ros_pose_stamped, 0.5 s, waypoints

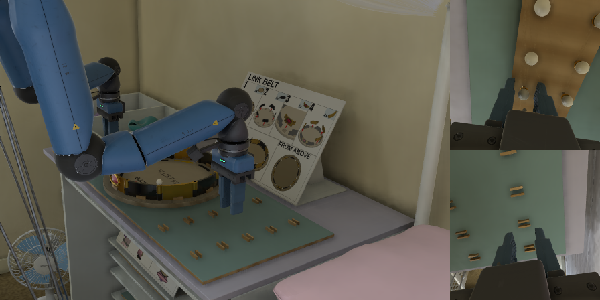R 437 -286 112, 0 0 -100, 0 -100 0, 30. L 471 439 49, 0 0 -100, 0 -100 0, 30. Base. Camera -214 -1191 648, 54 77 -34, 82 -57 2
right_pose: {position: {x: 0.4368, y: -0.2857, z: 0.1120}, orientation: {x: -1.000, y: 0.001, z: 0.001, w: 0.001}}
right_gripper: {position: 0.0298}
left_pose: {position: {x: 0.4707, y: 0.4387, z: 0.0487}, orientation: {x: -1.000, y: 0.000, z: 0.000, w: 0.001}}
left_gripper: {position: 0.0302}
base: {forward: 0.0000, left: 0.0000, turn_left: 0.000}

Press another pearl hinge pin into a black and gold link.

right_pose: {position: {x: 0.4367, y: -0.2858, z: 0.1120}, orientation: {x: -1.000, y: 0.001, z: 0.001, w: 0.001}}
left_pose: {position: {x: 0.4706, y: 0.4401, z: 0.0545}, orientation: {x: -1.000, y: 0.000, z: -0.001, w: 0.001}}
left_gripper: {position: 0.0222}
